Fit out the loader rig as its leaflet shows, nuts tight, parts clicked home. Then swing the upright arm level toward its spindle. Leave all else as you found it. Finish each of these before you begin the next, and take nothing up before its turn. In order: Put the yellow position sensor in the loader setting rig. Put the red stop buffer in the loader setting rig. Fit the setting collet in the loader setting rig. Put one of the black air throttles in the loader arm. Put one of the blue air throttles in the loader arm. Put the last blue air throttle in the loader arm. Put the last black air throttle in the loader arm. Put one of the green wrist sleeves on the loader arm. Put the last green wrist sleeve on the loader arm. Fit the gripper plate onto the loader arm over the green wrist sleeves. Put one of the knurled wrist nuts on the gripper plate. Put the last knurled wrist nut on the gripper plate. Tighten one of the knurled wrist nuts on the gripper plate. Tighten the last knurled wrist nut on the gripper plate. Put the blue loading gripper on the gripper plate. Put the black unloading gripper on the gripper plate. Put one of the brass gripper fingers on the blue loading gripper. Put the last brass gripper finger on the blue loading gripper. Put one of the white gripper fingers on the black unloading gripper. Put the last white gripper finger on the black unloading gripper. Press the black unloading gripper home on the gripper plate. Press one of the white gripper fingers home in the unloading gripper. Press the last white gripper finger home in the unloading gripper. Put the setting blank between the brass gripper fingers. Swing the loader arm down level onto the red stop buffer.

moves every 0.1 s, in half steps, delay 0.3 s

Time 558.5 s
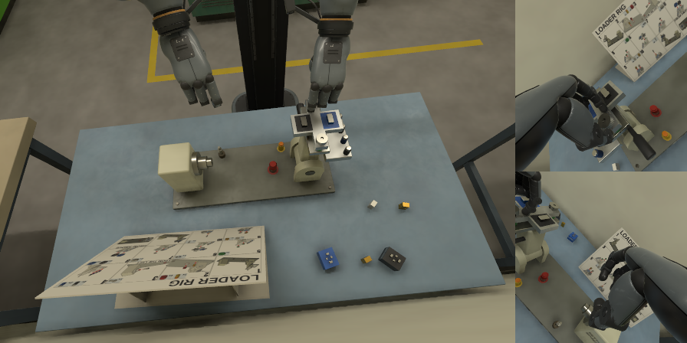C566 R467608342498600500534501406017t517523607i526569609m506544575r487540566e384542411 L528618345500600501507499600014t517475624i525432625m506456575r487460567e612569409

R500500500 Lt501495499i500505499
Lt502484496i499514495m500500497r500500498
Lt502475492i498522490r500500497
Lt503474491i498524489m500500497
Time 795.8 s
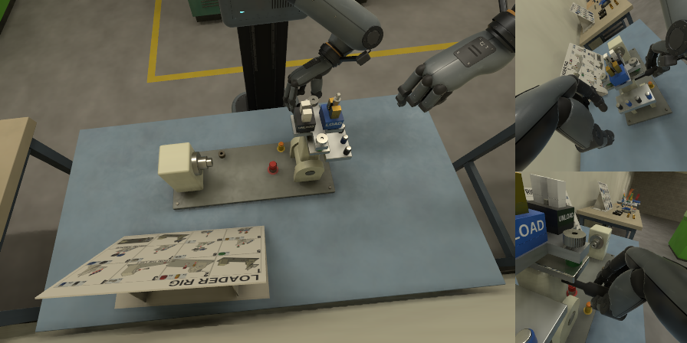C566 R522643356492589455401486491013t516531623i525562625m506558624r487541561e480558389 L572601329501600500593499536019t516478624i526429625m506456575r487460566e615586414

hold
R499498502499500497500r500501498
R495498501500500493500
R491498499501500491500
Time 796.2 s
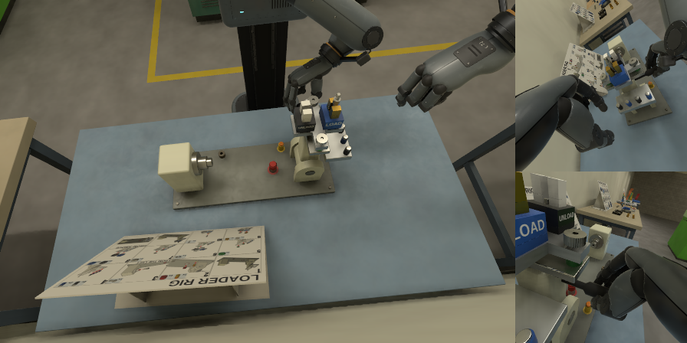C566 R522643356492589456401487491012t516531623i525562625m506558624r487542558e480558389 L572601329501600500593499536019t516478624i526429625m506456575r487460566e615586414

R488498500502500489500
R484498500503500488500
R479498500501500487500t506534485m500487493
R478498499501500487500
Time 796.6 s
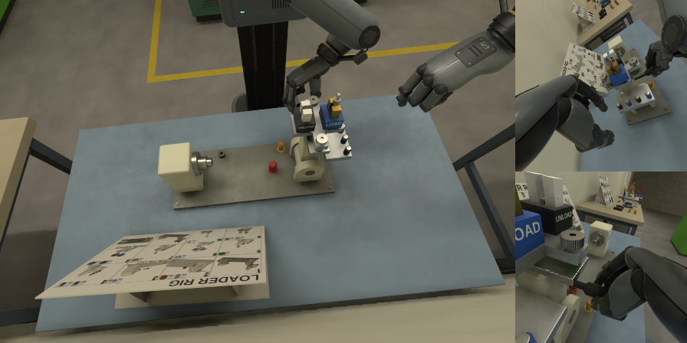C566 R522643356497590456401492491011t516530623i525560625m506556624r486542556e478557389 L573601329501600500593499536019t516478624i526429625m506456575r487460566e615586414

R473500498502502485500i499485494m500490495 L493498500
R469500498502502485500
R466502499502500485500t506538484i499486494m500489494
R462504499502502485500
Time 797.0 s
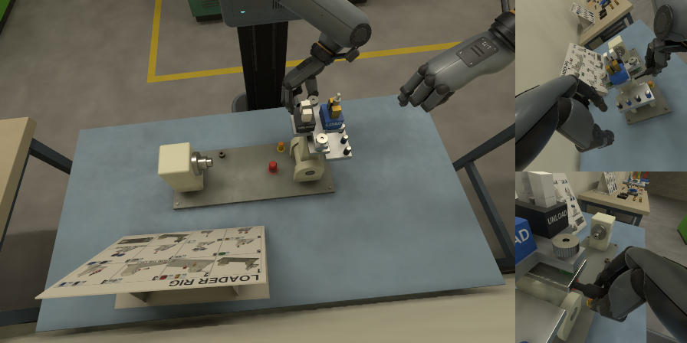C566 R521643356508590457401504490011t515527624i524556624m506552622r486542556e470554386 L573601329501600500593500536019t516478624i526429625m506456575r487460566e615586414

R459506499504502486500
R457506498504502486500m500493495 L488496500
R454508499502502485500
R454508499502502485500
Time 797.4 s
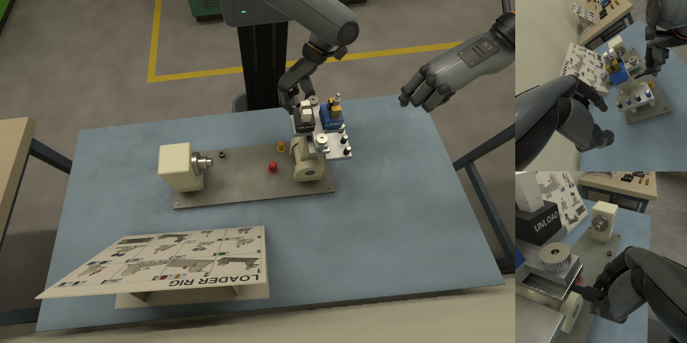C566 R520644356519589458402516490011t515522624i524552622m506548621r486542556e462553385 L574601329500600500593500536019t516478624i526429625m506456575r487460566e615586414

R457510498504502486500
R460510498504502486500
R460512498502500485500
R460512498502500485500 L493498500
